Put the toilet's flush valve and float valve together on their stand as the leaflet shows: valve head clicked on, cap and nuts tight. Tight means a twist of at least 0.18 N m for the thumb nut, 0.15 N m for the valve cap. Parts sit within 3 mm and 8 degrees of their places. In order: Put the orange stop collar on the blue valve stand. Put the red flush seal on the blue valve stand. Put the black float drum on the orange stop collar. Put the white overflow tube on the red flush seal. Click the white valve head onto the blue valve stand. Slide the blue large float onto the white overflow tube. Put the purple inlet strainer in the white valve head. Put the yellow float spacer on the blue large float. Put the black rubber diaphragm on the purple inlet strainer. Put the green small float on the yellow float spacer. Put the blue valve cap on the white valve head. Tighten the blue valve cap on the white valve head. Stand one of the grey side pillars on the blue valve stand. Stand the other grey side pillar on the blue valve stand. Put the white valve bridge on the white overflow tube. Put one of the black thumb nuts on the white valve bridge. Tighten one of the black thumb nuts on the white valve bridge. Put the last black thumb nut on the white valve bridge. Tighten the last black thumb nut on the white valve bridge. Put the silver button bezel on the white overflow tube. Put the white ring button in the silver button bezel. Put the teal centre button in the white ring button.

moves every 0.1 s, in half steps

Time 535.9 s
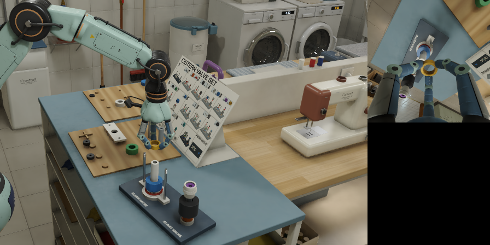C527 R488669540500600500576500565029t500478647i520512646m480511646e407576534

R505520466
R502522482
R500518492
R501510496
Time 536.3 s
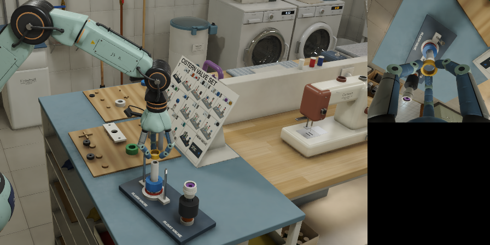C527 R488674534500600499576501565029t500478647i520512646m480511646e408578533

hold
hold
hold
R500502502
R500506502
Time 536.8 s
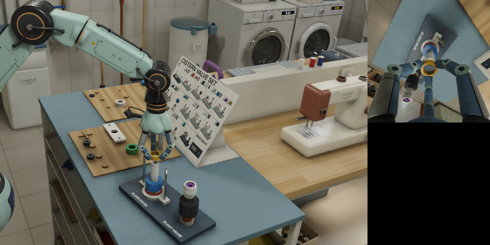C527 R488674534500600499576501565029t500478647i520512646m480511646e409578533

R500510502
R500510502
R500508502
R502508502
